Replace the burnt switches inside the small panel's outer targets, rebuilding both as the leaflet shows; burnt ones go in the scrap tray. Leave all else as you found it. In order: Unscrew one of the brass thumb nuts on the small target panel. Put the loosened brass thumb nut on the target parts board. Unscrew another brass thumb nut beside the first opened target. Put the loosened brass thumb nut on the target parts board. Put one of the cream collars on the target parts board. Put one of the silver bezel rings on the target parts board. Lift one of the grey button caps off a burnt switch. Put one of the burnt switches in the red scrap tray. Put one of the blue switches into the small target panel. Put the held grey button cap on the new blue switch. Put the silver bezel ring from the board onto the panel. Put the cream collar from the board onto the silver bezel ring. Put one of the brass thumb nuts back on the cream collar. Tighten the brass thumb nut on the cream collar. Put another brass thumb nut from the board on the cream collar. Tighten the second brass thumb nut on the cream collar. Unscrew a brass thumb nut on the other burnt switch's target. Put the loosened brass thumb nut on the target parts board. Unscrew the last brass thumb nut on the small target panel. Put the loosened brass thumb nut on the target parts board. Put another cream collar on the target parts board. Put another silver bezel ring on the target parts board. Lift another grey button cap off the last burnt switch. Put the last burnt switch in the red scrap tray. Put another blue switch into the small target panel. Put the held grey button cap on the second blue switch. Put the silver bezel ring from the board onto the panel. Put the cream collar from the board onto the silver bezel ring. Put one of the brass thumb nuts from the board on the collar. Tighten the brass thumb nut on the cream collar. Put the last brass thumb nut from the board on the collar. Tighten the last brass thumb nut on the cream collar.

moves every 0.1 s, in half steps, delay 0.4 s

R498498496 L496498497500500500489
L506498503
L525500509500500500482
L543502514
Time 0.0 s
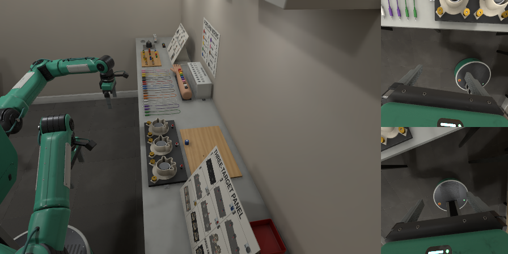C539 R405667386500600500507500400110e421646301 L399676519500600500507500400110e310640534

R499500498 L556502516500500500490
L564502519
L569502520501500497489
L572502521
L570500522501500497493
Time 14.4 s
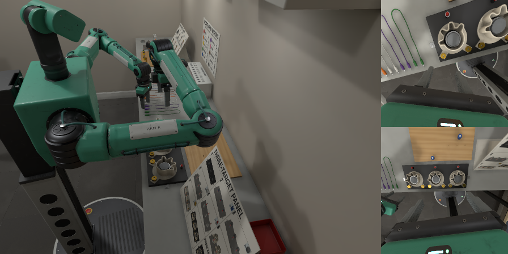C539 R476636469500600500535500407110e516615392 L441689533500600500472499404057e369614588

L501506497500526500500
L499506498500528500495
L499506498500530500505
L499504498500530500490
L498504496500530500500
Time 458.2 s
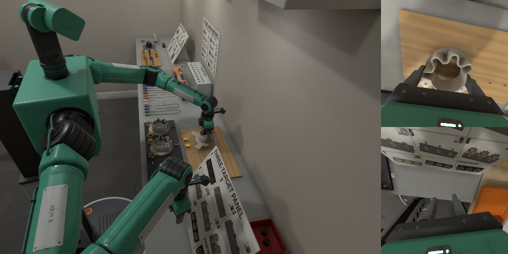C539 R496679354500600500549500413038e446623276 L529714500500600500521500402096e449648547

L431494432e495512503
L430496430e498512496
L431498432e501514493
L434498433e503514489
L431500432e506514486
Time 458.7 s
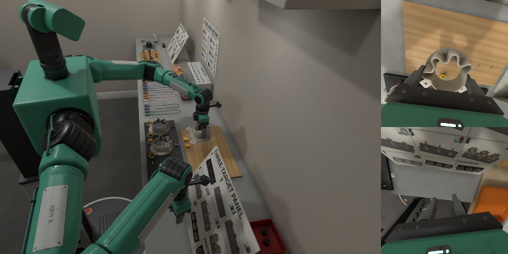C539 R496679354500600500549500413038e446623276 L519701491500600500521500402096e448642550

L429498429
L427498430
L425498429
L427502430
L429504429
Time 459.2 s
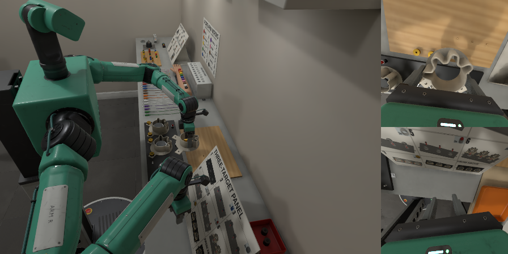C539 R496679354500600500549500413038e446623276 L501701472500600501521500402096e448646549

L431506432e518518461
L435510439e515518463
L455528460e504524473
L475546482e495530487
L492546497e491524496
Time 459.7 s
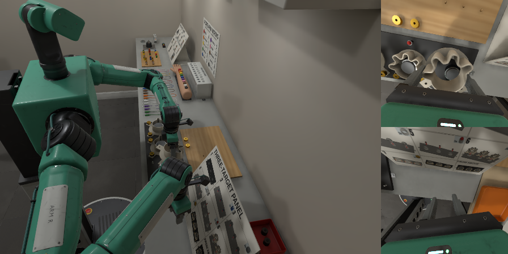C539 R496679354500600500549500413038e446623276 L483702453500600500521500402096e451651541

L497532504e491516500
L497514504e496506502
hold
hold
hold
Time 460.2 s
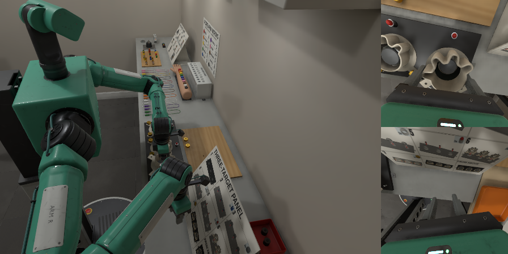C539 R496679355500600500549500413038e447623276 L475711445500600500521500402096e452658535

L500500500
L502500499
L501502497
L501502497
hold
hold
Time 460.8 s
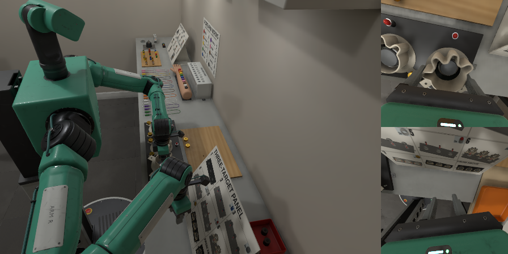C539 R496679354500600500549500413038e447623276 L475713445500600500521500402096e452658535

hold
L499502503
L501506502
L500508500
L497510499
L498510501
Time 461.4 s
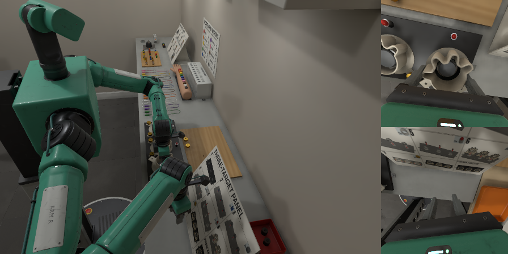C539 R496679354500600500549500413038e447623276 L476713445500600500521500402096e452659535

L496508502
L496504502
hold
hold
hold
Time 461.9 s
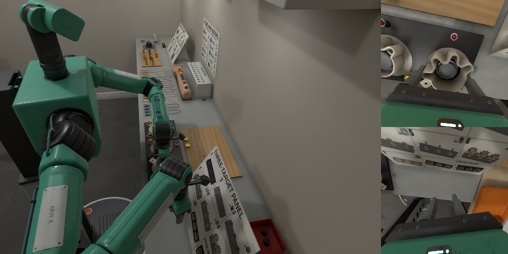C539 R496679354500600500549500413038e447623276 L476716445500600500521500402096e451660534

L497498504
hold
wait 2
L497504499
L497508499
L496508502
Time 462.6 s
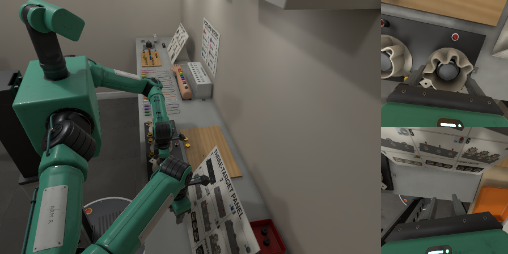C539 R496679354500600500549500413038e447623276 L476717445500600500521500402096e451660535

L498506501
hold
L498500501
hold
hold
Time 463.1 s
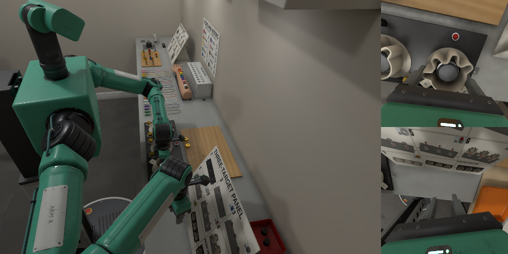C539 R496679354500600500549500413038e447623276 L476719445500600500521500402096e451661534

L498500501
L498504501
L498508501
L498510501
L498510501
L497508499
hold
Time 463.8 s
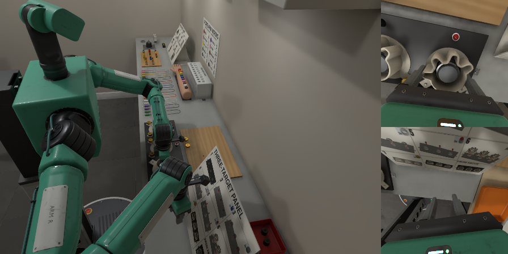C539 R496679354500600500549500413038e447623276 L476720445500600500521500402096e450662534

hold
L496502502
L496500502500500500514
L496498502
hold
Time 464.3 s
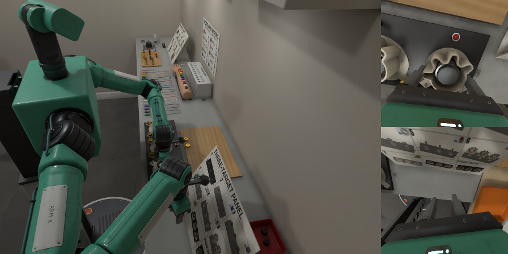C539 R496679355500600500549500413038e447623276 L476722445500600500521500402096e450663534

hold
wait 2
L498484501
L496468502
L496452500
L497444504500500500492e513470504
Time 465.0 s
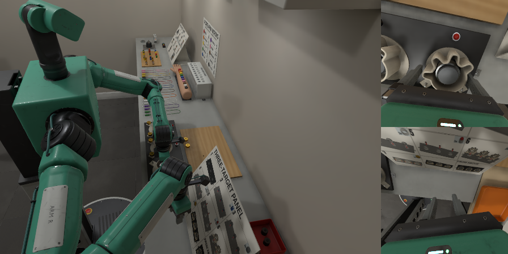C539 R496679354500600500549500413038e447623276 L476722445500600500521500402110e450663534

L507438514500502500500
L521444532500504500484
L536466551500506500500
L549486569500508500484
L555494580500510500500
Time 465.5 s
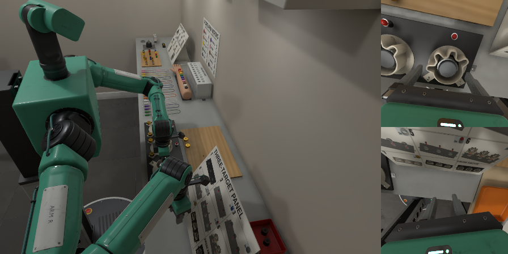C539 R496679354500600500549500413038e447623276 L476711446500600500520500402102e452656536

L552494583500510500484
L550496582500510500500
L549496581500510500484e479476538
L548500579499510498500e481478533
L543506574499510498496
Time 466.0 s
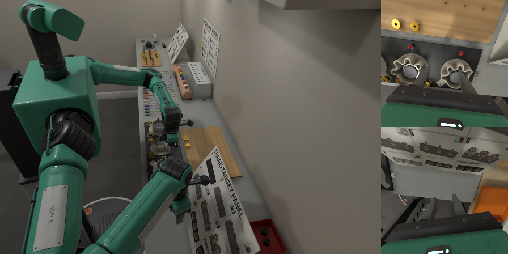C539 R496679355500600500549500413038e447623276 L486704460500600500514500401070e449651545

L536522565502508499500
L528538549502506499500
L517554529
L508558511500502500500
L501548502
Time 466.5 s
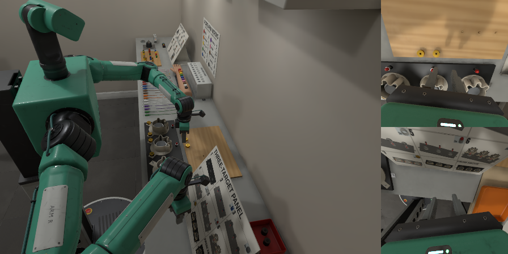C539 R496679354500600500549500413038e446623276 L501705483500600499504499400034e442646556

L498532501
L496516502
hold
hold
hold
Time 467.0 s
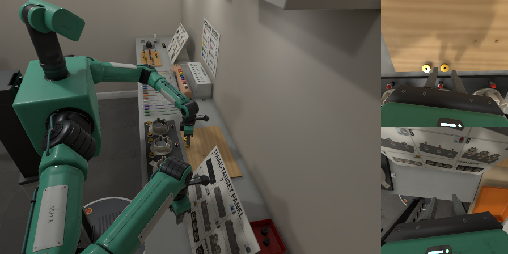C539 R496679354500600500549500413038e446623276 L504718488499600500501500400034e441650555

hold
L500498500
hold
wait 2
L496504502
L496512502
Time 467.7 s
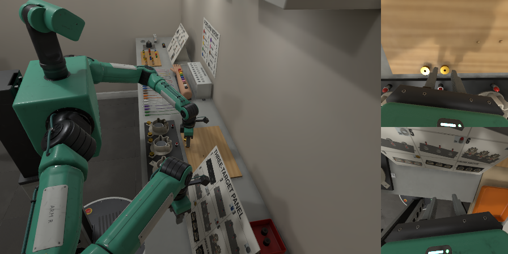C539 R496679354500600500549500413038e446623276 L504720488499600500501500400034e441652554

L496518500
L495518498
L496518500e501504497
L496516502
hold
hold
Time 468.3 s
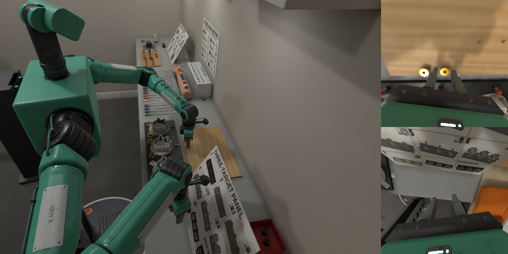C539 R496679354500600500549500413038e446623276 L504723488499600500501500400034e440653554

L498498501
hold
L498498501499500498466
hold
hold
hold
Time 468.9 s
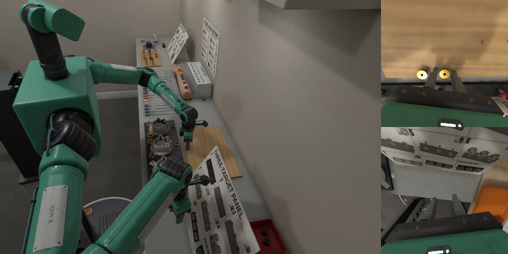C539 R496679354500600500549500413038e446623276 L504726488499600500501500400034e440654553

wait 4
L498484501
L498466501
L498450501500498500500
L496438497500494500500
L491428487500484500500
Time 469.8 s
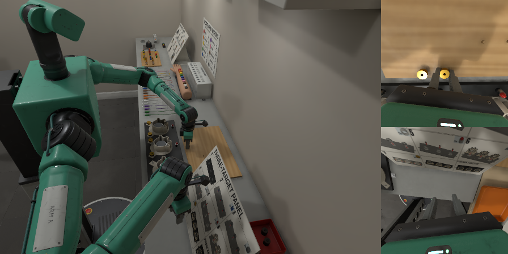C539 R496679354500600500549500413038e446623276 L504725488500600500501500400022e440653554

L481430472501472502500e514474497
L470454450500466500500
L461480434500464500500
L455494431500464500500
L457494435500464500500
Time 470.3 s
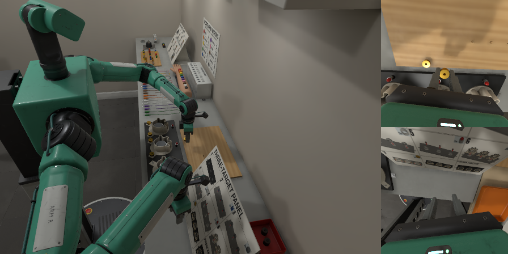C539 R496679355500600500549500413038e446623276 L502709485500600500513500401022e442647555

L456494437498464501500
L455494440498464501500
L456496442500462500500
L456500442500462500500e516522465
L459502443500464500500e515522463
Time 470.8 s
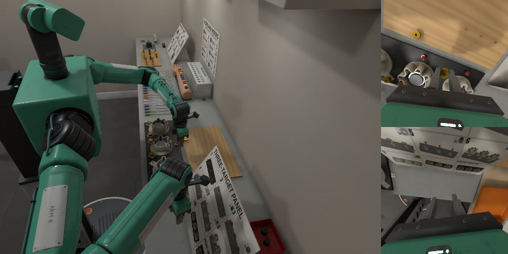C539 R496679354500600500549500413038e446623276 L493706469500600500542500409022e445651550

L459500443500464500500e515526459
L455498440500464500500e514528454
L452498435500464500500
L451496427500464500500
L449498423500464500500
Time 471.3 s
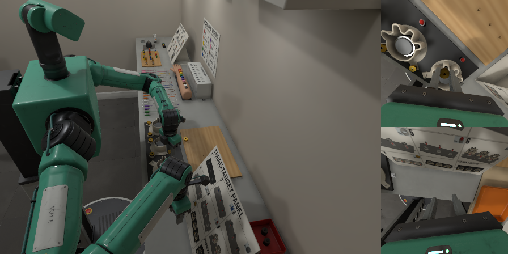C539 R496679354500600500549500413038e446623276 L481706451500600500573500432022e450659538

L453512427499468498500
L461530439499474498500
L475546466498486501500
L487554489e486522491
L494548501e490512503
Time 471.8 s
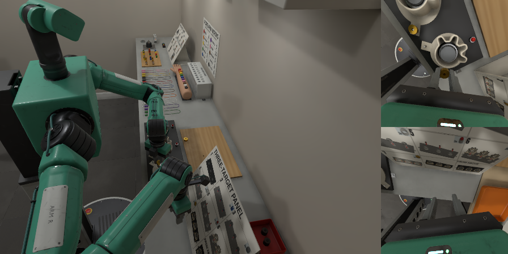C539 R496679354500600500549500413038e447623276 L470706433500600500590500456022e453666525

L497534504499500498500
L499516503
hold
hold
L497500499
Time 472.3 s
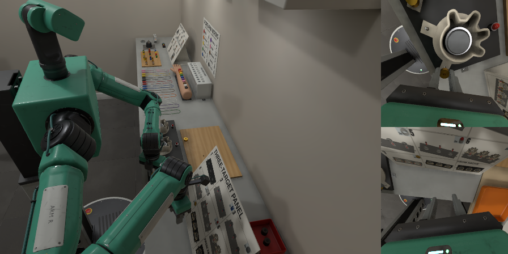C539 R496679355500600500549500413038e447623276 L466719427500600500594500465022e450674518

hold
L499500498
hold
L497500499
hold
hold
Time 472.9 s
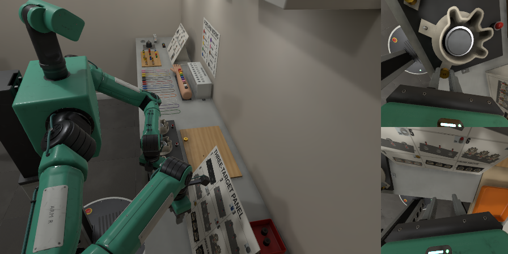C539 R496679354500600500549500413038e447623276 L466720427500600500594500465022e450674518

hold
L498500501
L498504501
L496506500
L496506500
L496504500
hold
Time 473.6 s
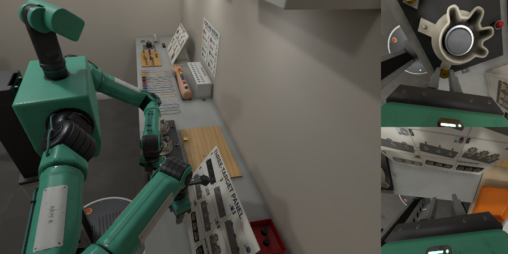C539 R496679354500600500549500413038e447623276 L466720426500600500594500465022e450675518

hold
hold
L498502501
L497504499
L497506499
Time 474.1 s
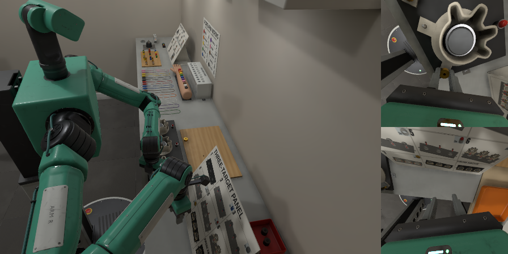C539 R496679354500600500549500413038e447623276 L465722426500600500594500465022e450675518

L497506499
hold
hold
L496502497500542500500
L496502497500586500500e529458503
L496502497500604500500e535448502
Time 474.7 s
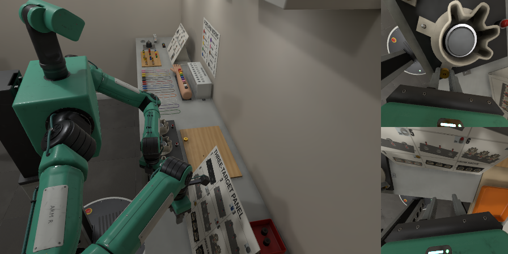C539 R496679355500600500549500413038e447623276 L465723426500600500594500465022e449676518

L496502497500608500500e532448501
L496502497500608500500e530452500
L498502496500606500500e528454497
L496502497500608500500e527454495
L496502497500608500500e524454494
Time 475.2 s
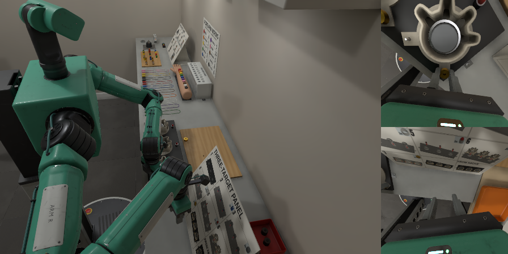C539 R496679355500600500549500413038e447623276 L465723427500600500558500418022e455666519

L496502497500608500500e522456491
L496502497500606500500e520458490
L498502496500606500500e520458490
L498502496500608500500e519458488
L498502496500608500500e518460486
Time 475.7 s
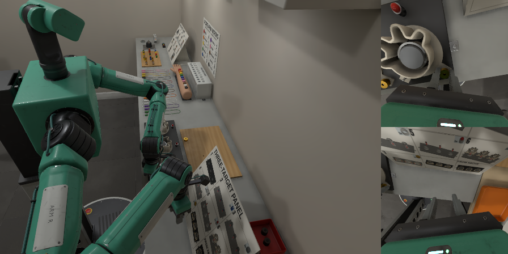C539 R496679355500600500549500413038e447623276 L465723427500600500473500404022e461656518

L497502495500608500500e515462485
L497502495500608500500e514462484
L495502496498606501500e514464484
L495502496498608501500e513466482
L495502496500608500500e511468483
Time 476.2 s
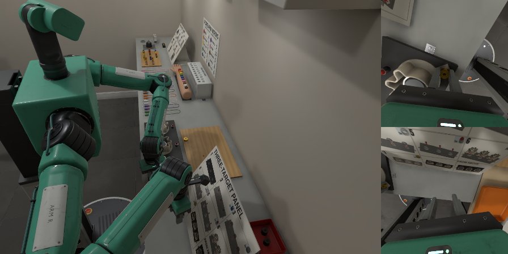C539 R496679355500600500549500413038e446623276 L465723427500600500405500468022e466644516

L495504496498608501500e509470482
L495504496498608501500
L495502496498608501500
L495502496498608501500
L495502496500606500500
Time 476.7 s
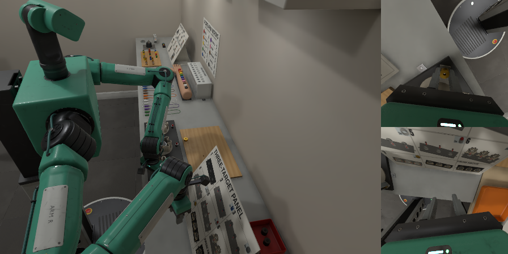C539 R496679354500600500549500413038e446623276 L466723427500600501421500561022e469634513

L495502496500608500500e508470480
L496502497498608501500e506470481
L496502497498606501500
L496502497500608500500
L496502497500600500500
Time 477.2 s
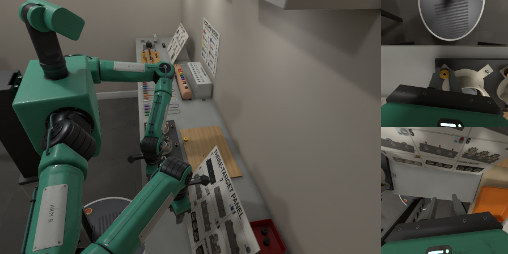C539 R496679355500600500549500413038e446623276 L466723427500600500507500600022e471626509

L496502497500564500500
hold
hold
hold
L496500497500502500514
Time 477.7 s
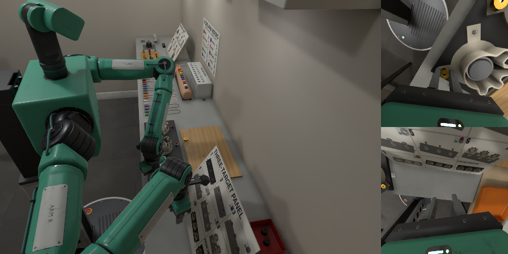C539 R496679355500600500549500413038e447623276 L466723427500600500586500551022e473619505

L496500497500502500510
L497500499500500500500
hold
hold
hold
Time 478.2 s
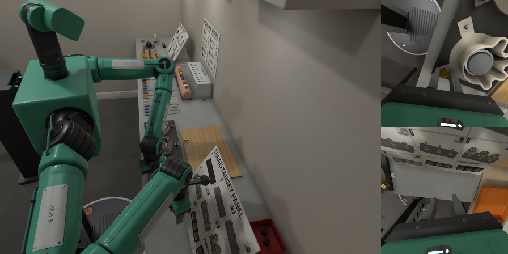C539 R496679354500600500549500413038e447623276 L465723426500600500591500541035e473618504

hold
L498498501500456500500
L498498501500412500500e498516510
L496498502500396500500
L496498502500396500500
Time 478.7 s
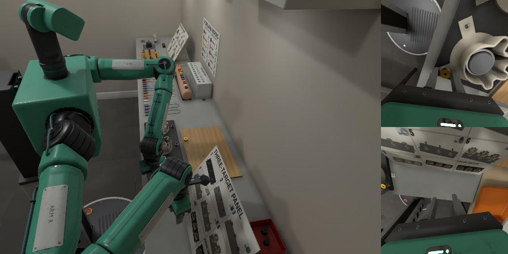C539 R496679354500600500549500413038e447623276 L465723426500600500591500541032e473618504

L496498502500396500500
L496500502500394500500
L496500502502394499500
L498500501502394499500e494528510
L498500501499394498500e493526513
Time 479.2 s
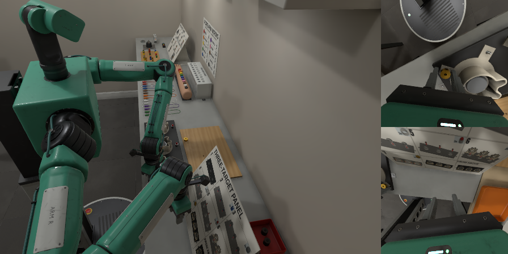C539 R496679354500600500549500413038e447624276 L465723426500600500534500594032e472623507

L500498500499394498500e493530513
L497498499500394500500e491536514
L498498501500396500500e490534512
L498498501500394500500e490534512
L498500501500394500500e489538510
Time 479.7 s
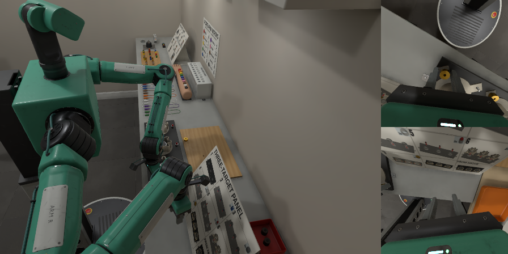C539 R496679354500600500549500413038e447623276 L465723426500600500432500574032e470632512

L498498501500394500500e487538509
L498498501500394500500e485538510
L496498502500394500500e485540510
L496500502500394500500e484544508
L496500502500394500500e481544507
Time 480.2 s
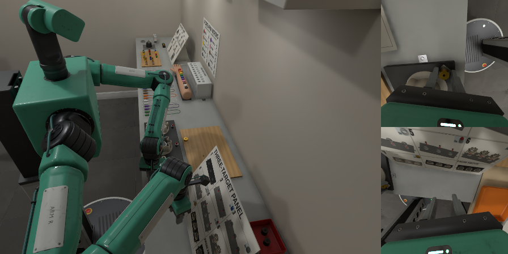C539 R496679354500600500549500413038e447624276 L465723426500600500400500495032e468640515

L496498502500394500500e480542506
L496498500500394500500e479544504
L497500499500396500500e479546502
L498500501502394499500e478546500
L498500501502394499500e476546501
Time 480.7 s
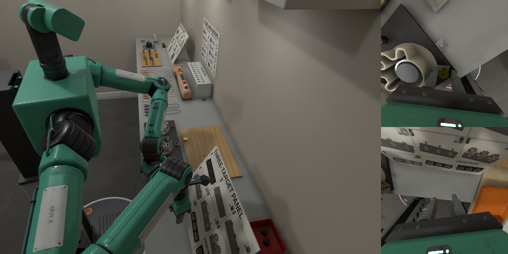C539 R496679354500600500549500413038e447623276 L465723426500600500449500414032e463651518

L498500501499394498500e473548500
L498500501499396498500e472548499
L498500501500394500500e470550495
L498498501500400500500e471548492
L498498501500438500500
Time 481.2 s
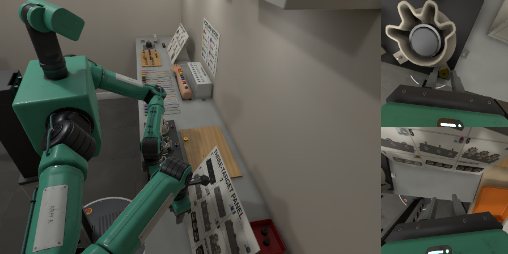C539 R496679354500600500549500413038e447623276 L465723426499600500543500410032e457663518

hold
hold
hold
L498500501499500498468
hold
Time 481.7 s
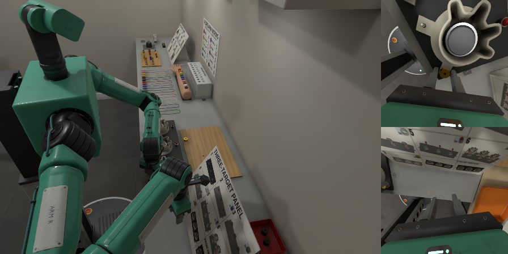C539 R496679354500600500549500413038e447623276 L465723426499600500594501465032e450675518

hold
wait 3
L497498499500544500500
L499498498500588500500
L499498498500606500500e535444502
L500498500500606500500e536442499
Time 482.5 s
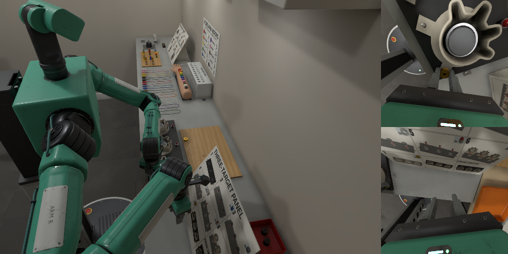C539 R496679354500600500549500413038e447623276 L465723426500600500594500465022e450675518

L502496499500606500500e532446497
L501496497500608500500e529450496
L501496497499608498500e526450493
L501496497499608498500e525452492
L501496497499606498500e523454492
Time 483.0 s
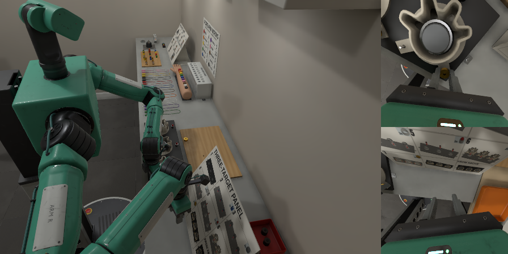C539 R496679355500600500549500413038e447623276 L465723426499600500541500409022e457662519

L500496496499606498500e522456491
L502498495499608498500e519456488
L501498493499608498500e518458486
L499498494497606499500e517460485
L498498492498606501500
